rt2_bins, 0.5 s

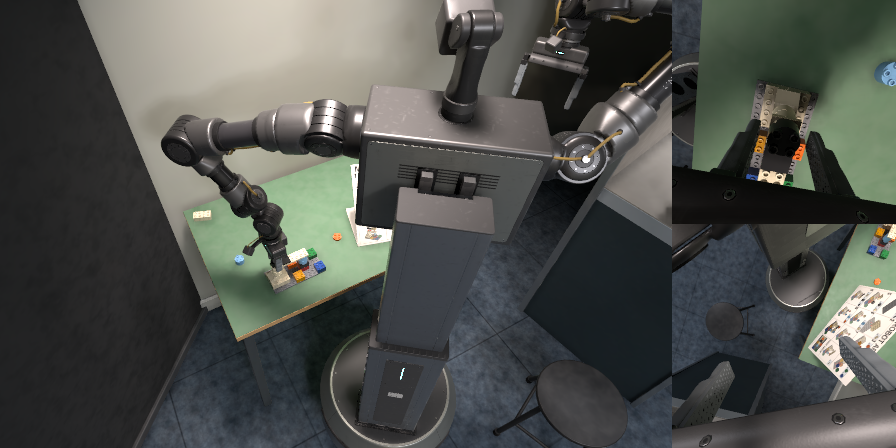R 266 -216 1426, -21 6 -98, 30 95 0, 110. L 91 438 847, 0 0 -100, 77 64 0, 48. Base. Camera -716 118 2022, 64 10 -76, 16 -99 1

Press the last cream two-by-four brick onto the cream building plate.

0 128 128 128 128 128 128 0 129 128 136 128 128 128 143 128 128 128
